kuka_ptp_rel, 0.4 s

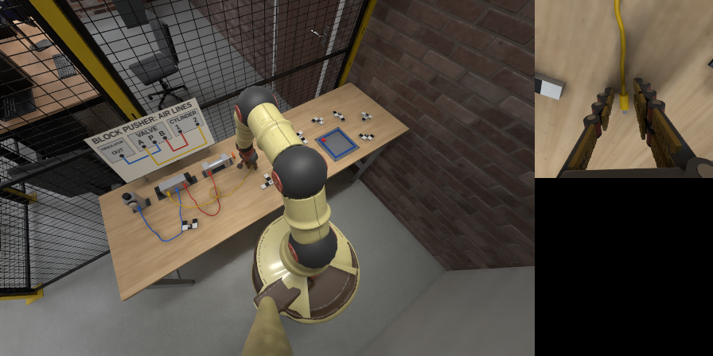R joints 10 34 48 77 -28 16 82, 592 -131 24, 9 -15 -98, 90 43 2, 30. Torso joints 413. Base. Camera 31 154 1035, 39 -27 -88, -57 -82 0

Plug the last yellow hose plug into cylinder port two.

PTP_REL {A1 -0.04, A2 0.23, A3 -0.19, A4 -0.15, A5 0.20, A6 0.13, A7 -0.17}
GRIP(6.1)
